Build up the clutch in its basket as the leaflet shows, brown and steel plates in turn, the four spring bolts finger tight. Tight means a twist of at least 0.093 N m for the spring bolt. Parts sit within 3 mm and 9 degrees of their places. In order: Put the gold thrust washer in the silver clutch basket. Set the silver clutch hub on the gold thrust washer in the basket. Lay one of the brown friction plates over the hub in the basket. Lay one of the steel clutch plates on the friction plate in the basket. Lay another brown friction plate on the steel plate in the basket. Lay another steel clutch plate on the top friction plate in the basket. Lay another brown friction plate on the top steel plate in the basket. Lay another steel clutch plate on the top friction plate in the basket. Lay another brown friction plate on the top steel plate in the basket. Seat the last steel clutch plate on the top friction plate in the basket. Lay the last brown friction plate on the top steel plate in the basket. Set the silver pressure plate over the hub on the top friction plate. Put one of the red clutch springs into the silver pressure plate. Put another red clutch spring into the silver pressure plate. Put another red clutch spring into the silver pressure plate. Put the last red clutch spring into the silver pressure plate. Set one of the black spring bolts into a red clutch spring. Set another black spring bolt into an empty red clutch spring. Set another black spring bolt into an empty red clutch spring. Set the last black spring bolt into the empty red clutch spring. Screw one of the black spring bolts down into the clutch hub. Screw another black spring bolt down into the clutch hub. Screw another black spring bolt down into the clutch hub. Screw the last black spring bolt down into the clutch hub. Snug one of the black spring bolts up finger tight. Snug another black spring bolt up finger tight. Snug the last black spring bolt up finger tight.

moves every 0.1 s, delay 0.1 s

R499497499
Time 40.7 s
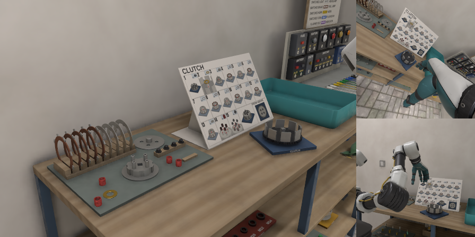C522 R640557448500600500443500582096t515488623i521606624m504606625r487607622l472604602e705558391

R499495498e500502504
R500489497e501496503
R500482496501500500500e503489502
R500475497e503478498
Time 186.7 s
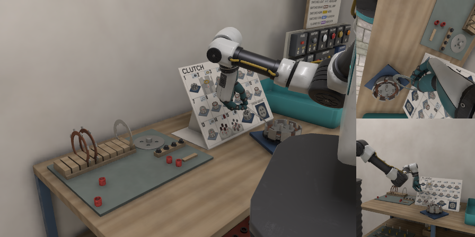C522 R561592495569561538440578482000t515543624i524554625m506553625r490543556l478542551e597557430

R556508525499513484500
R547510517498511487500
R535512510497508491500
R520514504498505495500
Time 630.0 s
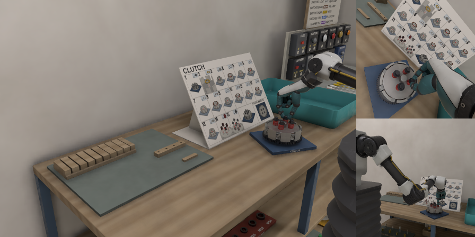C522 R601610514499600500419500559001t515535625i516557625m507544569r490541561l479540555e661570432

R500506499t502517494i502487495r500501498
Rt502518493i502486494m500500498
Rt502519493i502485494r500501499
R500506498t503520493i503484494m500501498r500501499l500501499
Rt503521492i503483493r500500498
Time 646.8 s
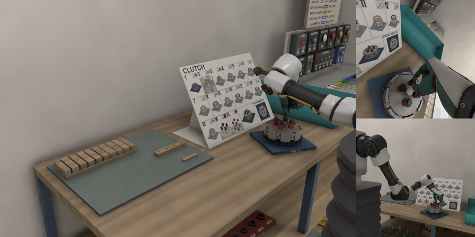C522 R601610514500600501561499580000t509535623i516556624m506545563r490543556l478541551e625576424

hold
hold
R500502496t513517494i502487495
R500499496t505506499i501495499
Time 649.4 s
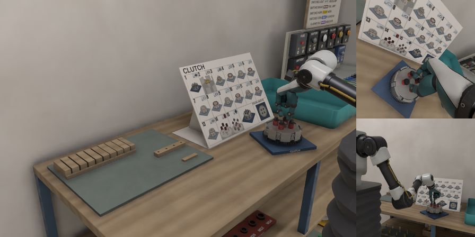C522 R596606503501600500451500587010t515529624i516564625m507545572r490541565l479539559e652580420

R498509496500489501500m500500502
R499510498r500500501
R499507499
hold
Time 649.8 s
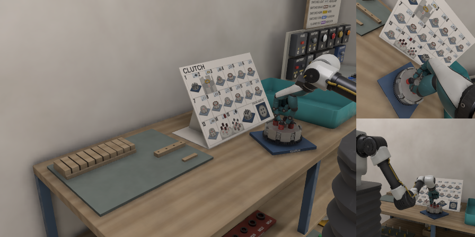C522 R595609502500600500434500575010t515529624i516564625m507544574r490540566l479539560e656579420

R500499499500500500500
Ri499500500
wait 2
R498498500500501500500t500505500i500501500
R497497500500502500500
Rt500505500
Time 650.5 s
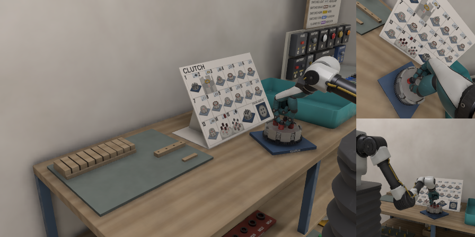C522 R595610502500600500435500576009t515530624i515564625m507544574r490540566l479539560e656579420

hold
Rt501505498i501495499r500500499l500500499
Rt501508497i501492498m500499498r500500498l500500498
Rt501509497i501492498m500500497r500500497l500500497
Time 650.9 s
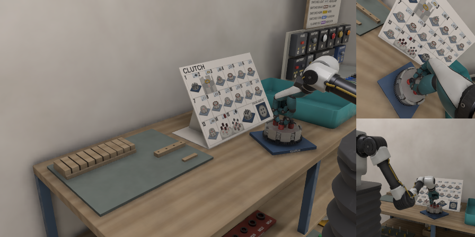C522 R594610502500600500436500577005t515534624i515564625m507544574r490540566l479539560e655579420

Rt501508498i501494499m500500497r500500497
Rt501509497i501494498m500500497r500500497l501501498
R499499500t501511497i501493498m500500497l501501498
R499501500t501513496i501492497m500500497r500501498l500501498
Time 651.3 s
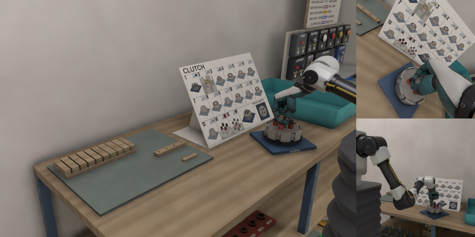C522 R594610502500600500436500577000t515536624i516559624m507544570r490540562l479540556e655579420

R499503500t501514496i501491497m500500497r500501498
R499504499t501515495i501490497l500500498
R499505500t502516494i502489496m500500498r500501498
Rt502517494i502488496l500501498
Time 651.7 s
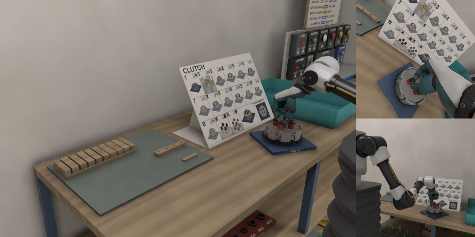C522 R594610502499600500436499577000t515536624i516558624m507544567r490541560l479540554e655579420

Rt502518493i502487495m500500498r499501498
Rt502520492i502487495
Rt502521492i502486495m500501498
R499505499499502499500i503485494r500501499l500500499
R500504499499509499500
R500504499499517499500
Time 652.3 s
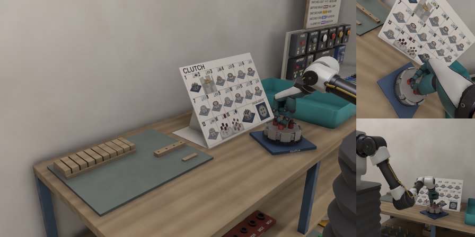C522 R594610502499600500436499577000t515536624i516558624m507545564r490543557l478541552e655579420

R499504499499521500500t503522491i502484494m500500499r500500499
R499504499499522500500
R500504500500523499500
R501504500500524499500
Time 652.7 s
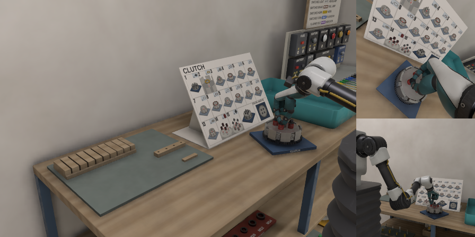C522 R594610502498600500458499591000t512537624i516558624m507545563r490543557l478541551e649582416

R501504499499523499500
R501504499499523499500t508521491
R501505499499523499500
R501505499499522499500
